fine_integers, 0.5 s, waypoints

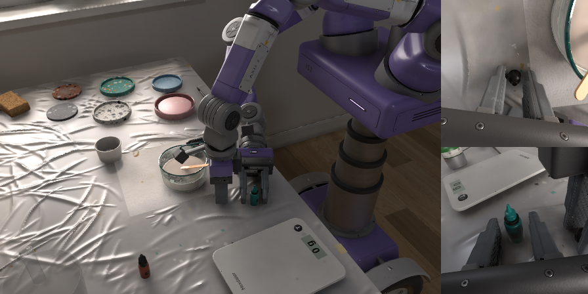R 449 139 19, 40 86 -32, 90 -43 0, 38. L 512 93 16, 0 0 -100, -38 -92 0, 26. Camera 789 741 704, -31 -72 -62, -92 40 -1
44918,13914,1905,-18122,-11490,-12973,3848,51237,9302,1606,30801,-6100,-7,2560

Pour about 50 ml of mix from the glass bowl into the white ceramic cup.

44112,12084,2905,-18131,-11502,-12979,3827,51237,9302,4106,30774,-6207,-58,2561
